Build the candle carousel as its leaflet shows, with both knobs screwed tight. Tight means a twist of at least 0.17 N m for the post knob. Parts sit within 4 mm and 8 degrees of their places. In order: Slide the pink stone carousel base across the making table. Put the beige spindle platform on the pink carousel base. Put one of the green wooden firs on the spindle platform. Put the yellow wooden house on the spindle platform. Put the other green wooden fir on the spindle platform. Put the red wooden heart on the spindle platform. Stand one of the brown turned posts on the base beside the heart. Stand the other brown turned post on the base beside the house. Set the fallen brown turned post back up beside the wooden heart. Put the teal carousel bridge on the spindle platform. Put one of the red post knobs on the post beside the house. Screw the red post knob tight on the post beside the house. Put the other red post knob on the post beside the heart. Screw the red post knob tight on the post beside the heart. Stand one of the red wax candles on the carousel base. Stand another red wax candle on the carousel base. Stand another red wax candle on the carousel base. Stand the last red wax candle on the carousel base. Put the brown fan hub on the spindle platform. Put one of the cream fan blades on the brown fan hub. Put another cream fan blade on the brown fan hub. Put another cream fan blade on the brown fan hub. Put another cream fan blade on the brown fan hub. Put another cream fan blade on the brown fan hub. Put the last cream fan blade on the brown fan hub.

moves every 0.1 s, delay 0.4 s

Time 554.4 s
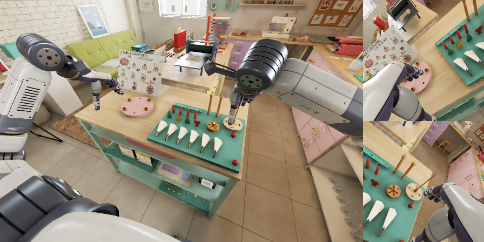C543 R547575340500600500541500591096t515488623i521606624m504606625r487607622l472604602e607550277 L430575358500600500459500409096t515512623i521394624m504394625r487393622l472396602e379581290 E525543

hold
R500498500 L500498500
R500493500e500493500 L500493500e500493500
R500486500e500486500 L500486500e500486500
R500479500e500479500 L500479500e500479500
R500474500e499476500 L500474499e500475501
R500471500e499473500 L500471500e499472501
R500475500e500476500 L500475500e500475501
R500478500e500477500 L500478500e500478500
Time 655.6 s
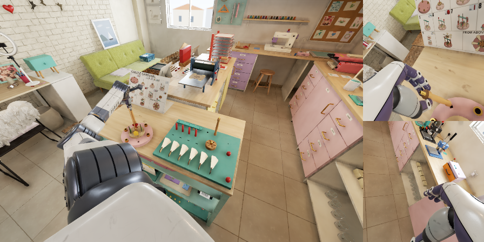C542 R613575276500600500592500538096t515488623i521606624m504606625r487607622l472604602e626541191 L414633428502600503551502414011t515468624i524441625m506443624r490457556l478458551e411593323 E551542

hold
hold
L499500500500499501500
hold
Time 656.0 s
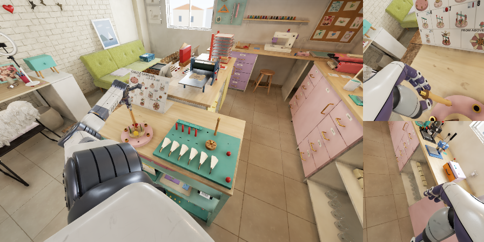C542 R613575276500600500592500538096t515488623i521606624m504606625r487607622l472604602e626541191 L414633428504600500550498414011t515468624i524441625m506443624r490457556l478458551e412592325 E551542

L500501500t501491497i499507498
L500502500
hold
L500502500
L501503500
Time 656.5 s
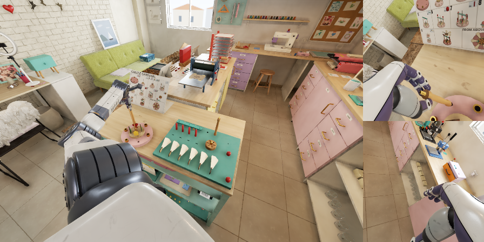C542 R613575276500600500592500538096t515488623i521606624m504606625r487607622l472604602e626541191 L413633428503600500551498414011t515468624i524441625m506443624r490457556l478458551e412592325 E551542

L500505500
L500506500
L500500500t501490497
Lt502489497i498508497
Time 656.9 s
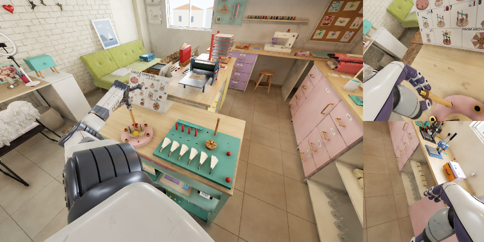C542 R613575276500600500592500538096t515488623i521606624m504606625r487607622l472604602e626541191 L413634428503600500551498414011t515468624i524441626m506443624r490457556l478458551e412592325 E551542

hold
Lm500503499
hold
hold
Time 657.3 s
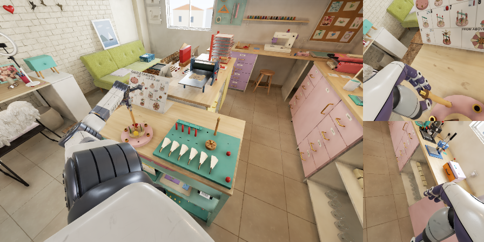C542 R613575276500600500592500538096t515488623i521606624m504606625r487607622l472604602e625541192 L413634428503600500551498414011t514468624i524441626m506443624r490457556l478458551e412592325 E551542

L500499499502500501500t502492498i499507498m500502499
L500497499504499502500
hold
hold
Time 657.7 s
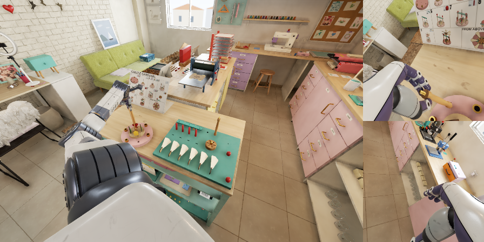C542 R613575276500600500592500538096t515488623i521606624m504606625r487607622l472604602e626541192 L413634428503600500551498414011t514468624i524441625m506443624r490457556l478458551e412592325 E551542

hold
hold
hold
L501500501500501500500
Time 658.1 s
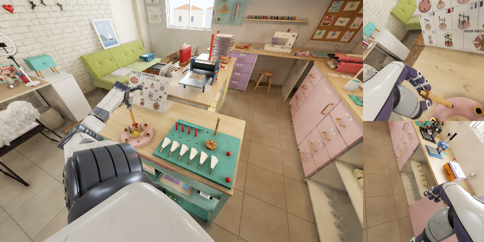C542 R613575276500600500592500538096t515488623i521606624m504606625r487607622l472604602e626541191 L413633428501600503552502415011t515468624i524441626m506443624r490457556l478458551e411593323 E551542

hold
L501501501
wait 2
L500502500
L500504500
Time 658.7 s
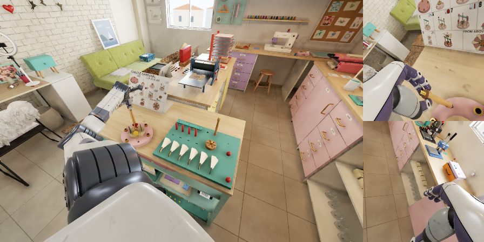C542 R613575276500600500592500538096t515488623i521606624m504606625r487607622l472604602e626541191 L414633428501600503551502414011t515468624i524441626m506443624r490457556l478458551e411593323 E551542

L500506500
L500508500t502490498
L500500500t502489497i498508497m499503499
L499498500
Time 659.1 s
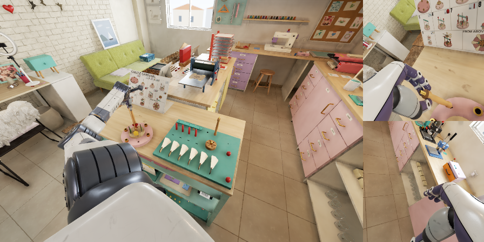C542 R613575276500600500592500538096t515488623i521606624m504606625r487607622l472604602e626541191 L414634428501600503551502414011t515468624i524441626m506443624r490457556l478458551e412593324 E551542

hold
Lm500502499
hold
hold
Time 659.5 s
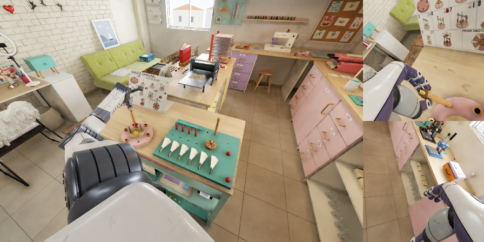C542 R613575276500600500592500538096t515488623i521606624m504606625r487607622l472604602e626541192 L414634429501600503551502414011t515468624i524441625m506443624r490457556l478458551e412594324 E551542

L500498500t502491498i498507498m500501500
L500497500
hold
L500499500
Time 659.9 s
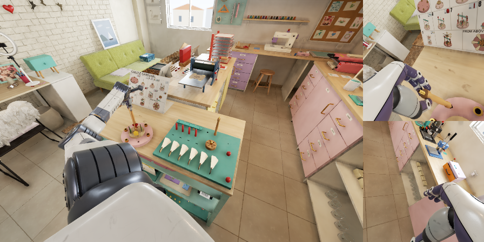C542 R613575276500600500592500538096t515488623i521606624m504606625r487607622l472604602e626541192 L414634428501600503551502414011t514468624i524441625m506443624r490457556l478458551e412594324 E551542

hold
hold
hold
L499500500
L499500499501500500500
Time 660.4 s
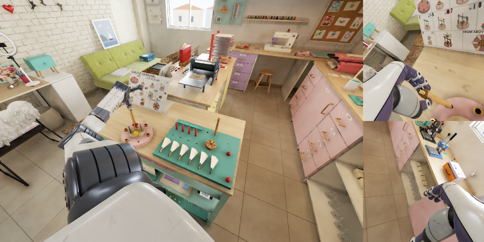C542 R613575276500600500592500538096t515488623i521606624m504606625r487607622l472604602e626541191 L414633428501600503551502414011t515468624i524440626m506443625r490457556l478458551e412593324 E551542

L499501498
L499502499
hold
L500501500
L501502500
L501504500
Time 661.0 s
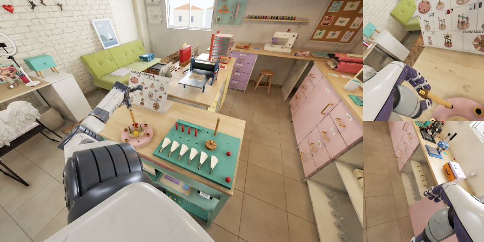C542 R613575276500600500592500538096t515488623i521606624m504606625r487607622l472604602e626541191 L413633428501600504551503414011t515468624i524440626m506443625r490457556l478458551e411594323 E551542

L500505500
L500506500
L500507499
L500500500t501490497i499509497m500503499
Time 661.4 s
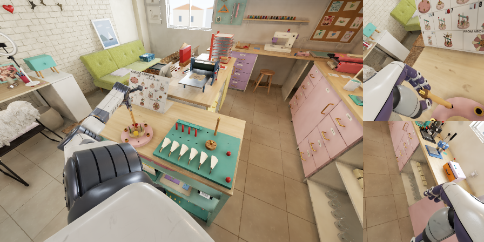C542 R613575276500600500592500538096t515488623i521606624m504606625r487607622l472604602e626541191 L413634428501600504551503414011t515468624i524440626m506443625r490457556l478458551e411594323 E551542

L499499500
Lt501491497i499508498m500504498
Lm500504498
hold
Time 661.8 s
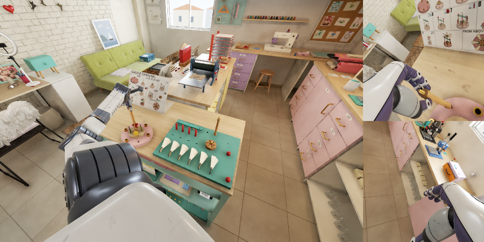C542 R613575276500600500592500538096t515488623i521606624m504606625r487607622l472604602e625541192 L414635429501600505551503414011t515468624i523440626m506443624r490457556l478458551e412595323 E551542

Lt501491498m500504499
L500499500t501493498i499505498m500503499
L499497500
L499496500t501493498
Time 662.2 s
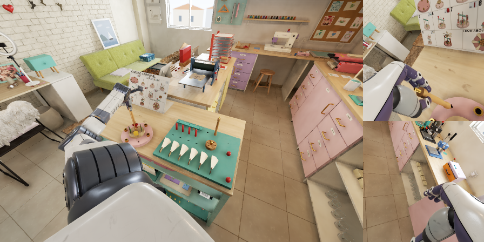C542 R613575276500600500592500538096t515488623i521606624m504606625r487607622l472604602e626541191 L414635428501600504551503414005t515464623i524444625m506445624r490457556l478458551e412595323 E551542

L500496500
hold
hold
hold
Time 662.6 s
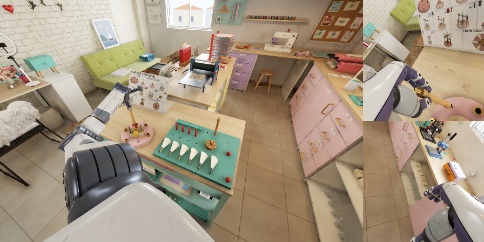C542 R613575276500600500592500538096t515488623i521606624m504606625r487607622l472604602e626541191 L413635428501600504551503414005t514465624i524445625m506445624r490457556l478458551e412595323 E551542

L500501501500500498500
L500502502500499496500
hold
hold
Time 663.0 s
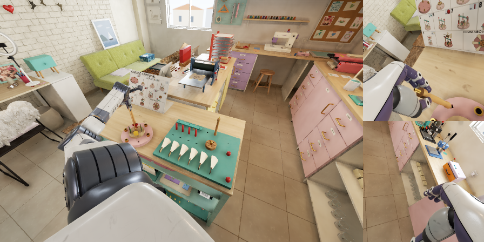C542 R613575276500600500592500538096t515488623i521606624m504606625r487607622l472604602e626541191 L413634428501600504551503414005t514465624i524445625m506445624r490457556l478458551e411594323 E551542

hold
hold
hold
hold
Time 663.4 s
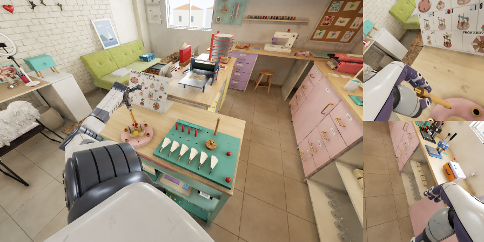C542 R613575276500600500592500538096t515488623i521606624m504606625r487607622l472604602e626541191 L414634429505600504552501415005t514465624i524445625m506445624r490457556l478458551e412595323 E551542

L500501500
L500502500
L500503500
L500503500
L500503500
L500504500
L500505500
L500506500
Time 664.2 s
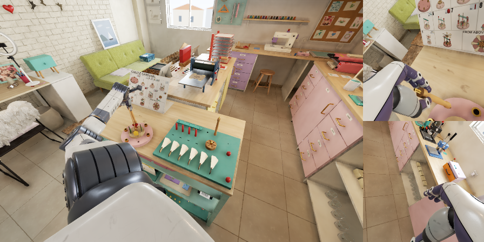C542 R613575276500600500592500538096t515488623i521606624m504606625r487607622l472604602e626541191 L414635429505600504552501415005t514465624i524445625m506445624r490457556l478458551e412595323 E551542

L500506500500500501500
L500506500
L500506500
L499500500t502491498m500504498
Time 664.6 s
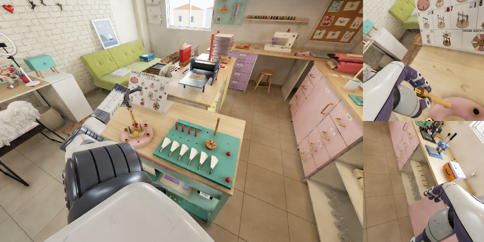C542 R613575276500600500592500538096t515488623i521606624m504606625r487607622l472604602e626541191 L414637429505600504552501415005t514465624i524445625m506445624r490457556l478458551e412595323 E551542

Lt502491497
hold
Lt501491497
hold
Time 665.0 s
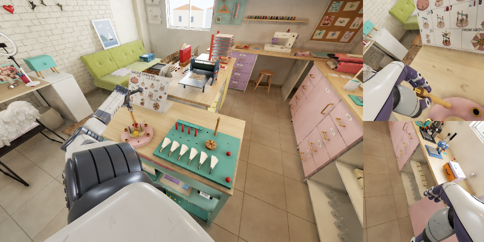C542 R613575276500600500592500538096t515488623i521606624m504606625r487607622l472604602e625541192 L414638429504600505552502415005t514465624i524445625m506445624r490457556l478458551e413596324 E551542

hold
Lt501494499i499504499
L500502500
L500503500t501493498
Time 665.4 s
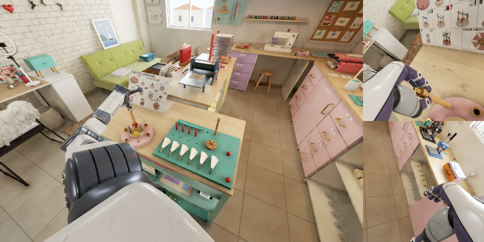C542 R613575276500600500592500538096t515488623i521606624m504606625r487607622l472604602e626541191 L413638429504600504552501415005t515464623i524444625m506445624r490457556l478458551e413596323 E551542

L500504499t500494498i499503499m500502499
L500505499
L500506500m500503499
L499507500t501492497i499504498
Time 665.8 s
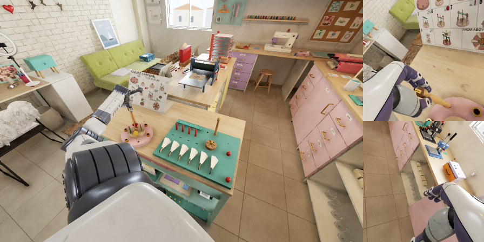C542 R613575276500600500592500538096t515488623i521606624m504606625r487607622l472604602e626541191 L413638429504600504552502415005t515465624i524444625m506445624r490457556l478458551e413596323 E551542

L499506500t501491497i499505498m500504498
Lt501490497
Lt501489497i499506498m500505498
hold
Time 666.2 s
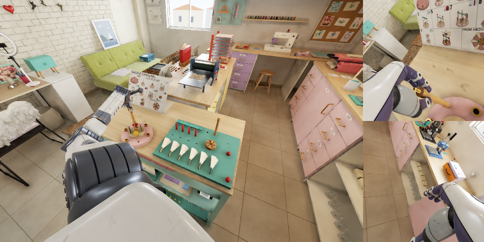C542 R613575276500600500592500538096t515488623i521606624m504606625r487607622l472604602e625541192 L414639429504600505552502415005t514465624i524444625m506445624r490457556l478458551e413596323 E551542

hold
L500501500m499506497
L500497500
L499494500
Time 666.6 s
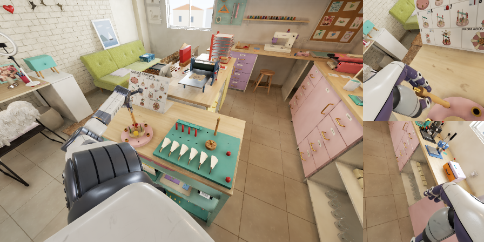C542 R613575276500600500592500538096t515488623i521606624m504606625r487607622l472604602e626541192 L414639429504600505552502415005t515464623i524444625m506445624r490457556l478458551e413596323 E551542

L499491500t501495499i499505499m500502499
L500493499t501496499i499504499m501501500
Lt501496499
Li499505499
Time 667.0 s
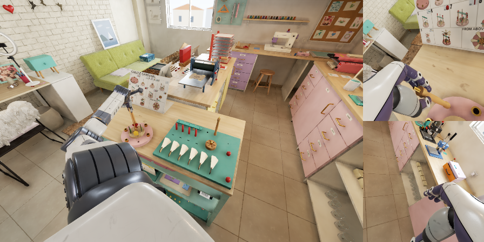C542 R613575276500600500592500538096t515488623i521606624m504606625r487607622l472604602e626541191 L414638428504600504552501415004t515464623i524444625m505446623r490457556l478458551e413596323 E551542

Lt501497499i499504499m500501500r500500501l500500501
Lt500498500r500501502l501501502
Li499503499m499500500r500501503l501501503
L500498500t500498499m500499500r500501503
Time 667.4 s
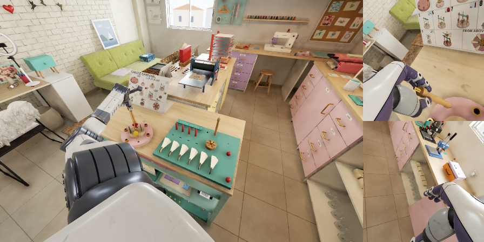C542 R613575276500600500592500538096t515488623i521606624m504606625r487607622l472604602e626541192 L413636428504600504552502415005t515465624i524444626m506446624r490457556l478458551e412595323 E551542

L500497500t501498499i499502499r500501503l500501502
Lt501499500m501499501r500501503l500501502
Lt501498499l500501502
Lt501495499m500501500
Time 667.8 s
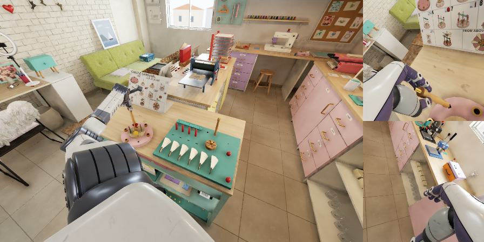C542 R613575276500600500592500538096t515488623i521606624m504606625r487607622l472604602e626541191 L413636428504600504552501415005t515466624i524444626m506446624r490458558l479459553e412595323 E551542

Lt501496499
Lt501496499r500500499
L501501500498499501500l501499499
L502502500497499502500
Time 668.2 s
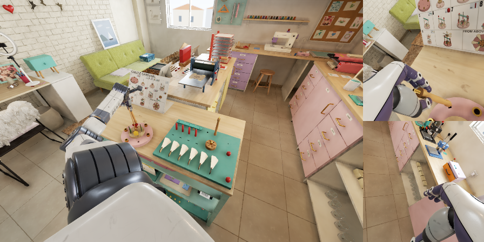C542 R613575276500600500592500538096t515488623i521606624m504606625r487607622l472604602e626541191 L413635428504600504552501415007t515466624i524444626m506445625r490459562l478461556e412595323 E551542

hold
L501501500499500501500
hold
hold
